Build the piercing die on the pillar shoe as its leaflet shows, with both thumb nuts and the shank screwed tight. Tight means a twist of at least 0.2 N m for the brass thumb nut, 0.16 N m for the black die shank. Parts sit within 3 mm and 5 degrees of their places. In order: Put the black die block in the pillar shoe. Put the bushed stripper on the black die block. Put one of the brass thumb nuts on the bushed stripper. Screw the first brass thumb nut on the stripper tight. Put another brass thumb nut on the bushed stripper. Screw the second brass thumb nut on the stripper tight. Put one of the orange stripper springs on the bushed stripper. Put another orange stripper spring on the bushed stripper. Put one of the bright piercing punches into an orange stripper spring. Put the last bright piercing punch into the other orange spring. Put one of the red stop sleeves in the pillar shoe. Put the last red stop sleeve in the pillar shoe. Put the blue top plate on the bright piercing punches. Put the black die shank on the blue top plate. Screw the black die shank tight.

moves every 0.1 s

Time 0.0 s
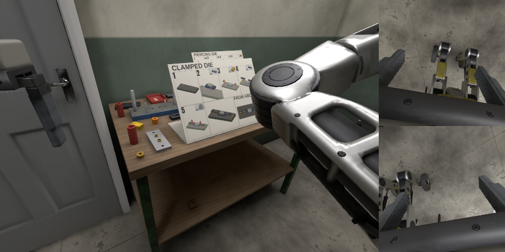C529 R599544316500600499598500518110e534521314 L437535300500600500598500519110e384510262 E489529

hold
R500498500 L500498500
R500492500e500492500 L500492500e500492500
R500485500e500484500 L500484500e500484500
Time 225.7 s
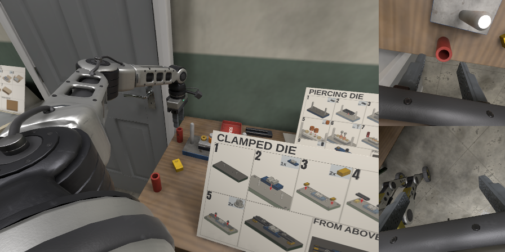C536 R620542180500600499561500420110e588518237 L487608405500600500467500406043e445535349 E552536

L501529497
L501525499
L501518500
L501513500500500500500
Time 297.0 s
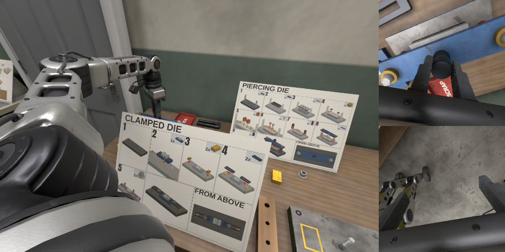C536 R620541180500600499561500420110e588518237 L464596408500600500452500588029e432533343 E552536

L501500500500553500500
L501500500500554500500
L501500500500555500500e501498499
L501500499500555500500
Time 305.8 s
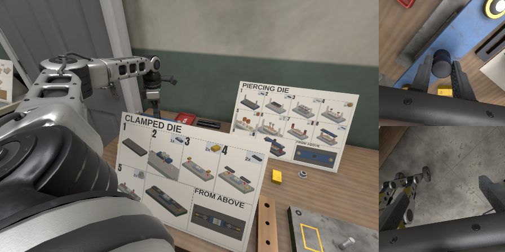C536 R620541180500600499561500420110e588518236 L464597407500600500503500400029e432533343 E552536

L500500500499554501500e503497500
L500500499500554500500
L500500499500554500500
L500500500500554501500
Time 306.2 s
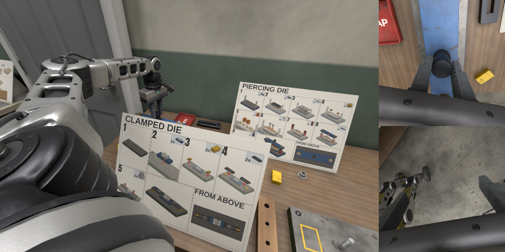C536 R620542180500600499561500420110e588519236 L464597408500600500430500428029e432533343 E552536

L500500500500554500500
L499500500500555500500
L499500500500555500500
L500500500500551500500
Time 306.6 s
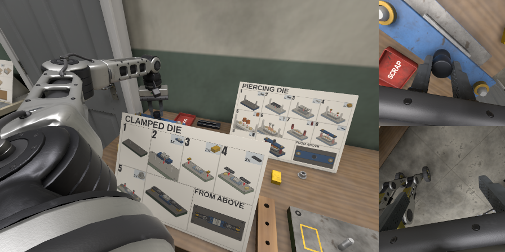C536 R620542180500600499561500420110e588519237 L464597408500600500400500500029e432534344 E552536

L500500500500532500500
hold
hold
hold
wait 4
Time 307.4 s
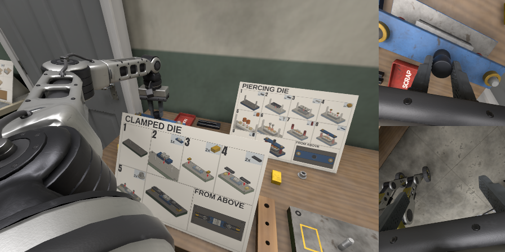C536 R620542180500600499561500420110e588518237 L464597408500600500402500519029e432534344 E552536

L500501500500500500515
L500502500500497500509
L500502500500478500500
L500500500500458500500
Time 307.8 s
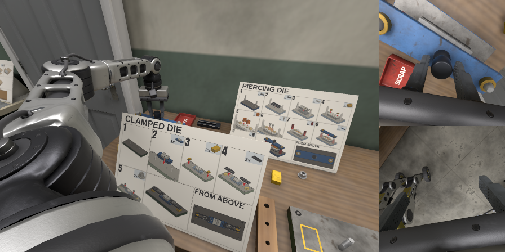C536 R620542180500600499561500420110e588518237 L464598408500600500400500497038e432534344 E552536

L500500500500448500500
L500500499500446500500
L500500500500445500500
L500500500500446501500
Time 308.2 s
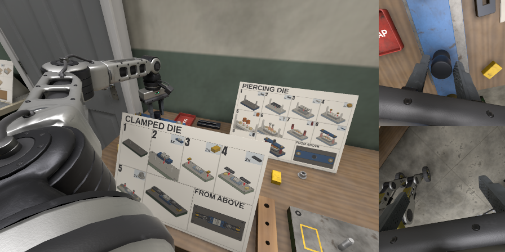C536 R620542180500600499561500420110e588518237 L464598408500600500433500426038e432534343 E552536

L500500500500446501500
L500499500500446500500
L500499499500446500500
L500500500500446500500
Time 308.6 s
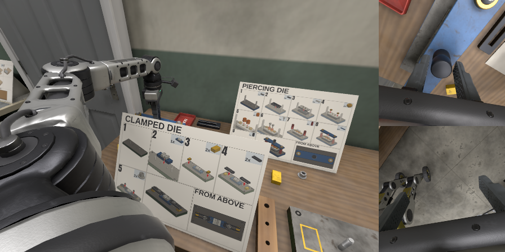C536 R620542180500600499561500420110e588518237 L464598407499600500506500400038e432535344 E552536

L501500500500446500500e501497500
L501500500500445499500
L500500500500445500500
L499501500500446500500
